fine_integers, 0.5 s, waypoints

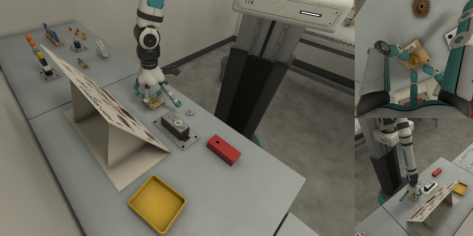R 454 -250 851, 0 0 -100, 98 -19 0, 42, tips 0 -29 133, 113 -37 129, 17 23 133, -17 23 133, -113 -36 129. Base. Camera 862 157 1334, -57 -39 -73, -59 81 3
45421,-25015,85136,-24218,-19989,34,4179,0,-2887,13283,11308,-3652,12902,1709,2347,13273,-1677,2339,13267,-11296,-3637,12917,0,0,0

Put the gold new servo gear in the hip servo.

45436,-25139,83133,-24227,-19998,38,4205,0,-2932,13233,11310,-3643,12918,1722,2374,13289,-1693,2389,13298,-11297,-3628,12933,6,1,0
